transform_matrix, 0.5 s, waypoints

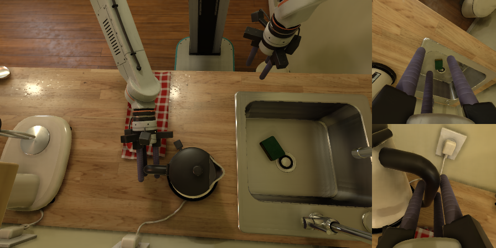R 954 -179 1050, 94 8 -35, 34 -45 82, 37. L 609 147 1081, 0 0 -100, -64 77 0, 55. Camera 963 -43 1601, -29 -6 -96, -5 100 -5
right matrix: 0.091 0.342 0.935 0.954 0.887 -0.454 0.080 -0.179 0.452 0.822 -0.345 1.050; gripper: 0.037
left matrix: -0.767 -0.642 0.001 0.609 -0.642 0.767 0.000 0.147 -0.001 0.000 -1.000 1.081; gripper: 0.055

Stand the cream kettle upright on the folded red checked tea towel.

right matrix: 0.089 0.340 0.936 0.955 0.879 -0.469 0.087 -0.179 0.469 0.815 -0.341 1.087; gripper: 0.000
left matrix: -0.767 -0.642 0.001 0.608 -0.642 0.767 0.000 0.148 -0.001 -0.001 -1.000 1.081
